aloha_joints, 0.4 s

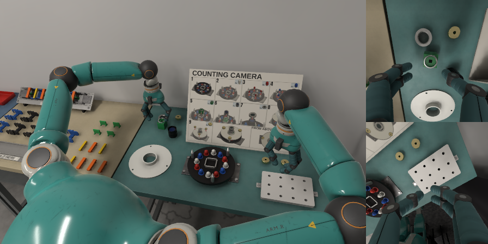R joints 121 85 -75 100 -74 97 -36, 513 -300 136, 0 0 -100, -18 -98 0, 13, tips 0 -15 146, 12 15 146, -12 15 147. L joints 129 72 -97 91 -72 82 -29, 564 242 70, 0 0 -100, 29 -96 0, 59, tips 0 39 146, 12 -37 147, -12 -37 147. Torso joints 359. Base. Camera -59 -406 789, 59 48 -65, 57 -82 -9
[2.257, 1.249, -1.693, 1.595, -1.265, 1.427, -0.503, 0.47, 0.000, 0.039, 0.146, 0.012, -0.037, 0.147, -0.012, -0.037, 0.147, 2.109, 1.479, -1.310, 1.748, -1.299, 1.695, -0.626, 0.11, 0.000, -0.015, 0.146, 0.012, 0.015, 0.146, -0.012, 0.015, 0.147, 0.359, 0.000, 0.000, 0.000]

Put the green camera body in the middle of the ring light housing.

[2.245, 1.210, -1.686, 1.517, -1.263, 1.435, -0.554, 0.47, 0.000, 0.039, 0.146, 0.012, -0.038, 0.147, -0.012, -0.038, 0.147, 2.109, 1.479, -1.310, 1.747, -1.298, 1.695, -0.626, 0.11, 0.000, -0.016, 0.146, 0.012, 0.015, 0.146, -0.012, 0.015, 0.147, 0.359, 0.000, 0.000, 0.000]
